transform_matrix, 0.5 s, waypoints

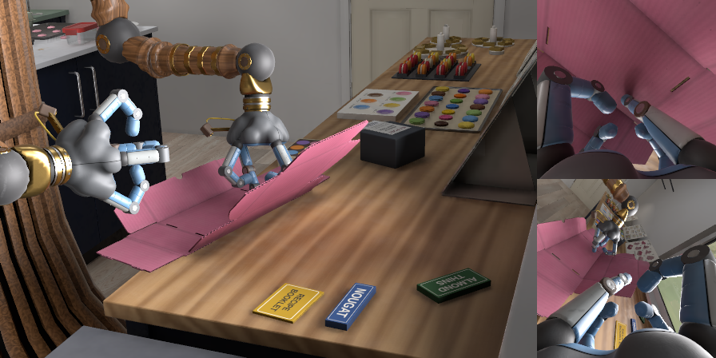R 563 -287 1032, 30 95 -12, 95 -28 13, 14, tips 0 0 179, 34 0 132, 0 34 133, -34 0 132. L 598 55 821, 9 -26 -96, -90 39 -19, 14, tips 0 -1 179, 34 0 132, 0 -35 132, -34 0 132. Base. Camera 1243 -1335 1411, -38 86 -34, 92 39 -5
right matrix: -0.089 0.951 0.297 0.563 0.152 -0.282 0.947 -0.287 0.984 0.130 -0.120 1.032; gripper: 0.014; thumb: 0.000 0.000 0.179; index: 0.034 0.000 0.132; middle: 0.000 0.034 0.133; ring: -0.034 0.000 0.132
left matrix: -0.425 -0.900 0.091 0.598 -0.883 0.391 -0.258 0.055 0.197 -0.190 -0.962 0.821; gripper: 0.014; thumb: 0.000 -0.001 0.179; index: 0.034 0.000 0.132; middle: 0.000 -0.035 0.132; ring: -0.034 0.000 0.132
base: 0.000 0.000 0.000

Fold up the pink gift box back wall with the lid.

right matrix: -0.089 0.951 0.297 0.563 0.153 -0.282 0.947 -0.287 0.984 0.130 -0.120 1.032; gripper: 0.015; thumb: 0.000 -0.001 0.179; index: 0.034 0.000 0.133; ring: -0.034 0.000 0.133
left matrix: -0.425 -0.901 0.089 0.630 -0.883 0.392 -0.257 0.055 0.196 -0.187 -0.962 0.816; gripper: 0.027; thumb: 0.000 0.012 0.185
base: -0.032 0.000 0.002
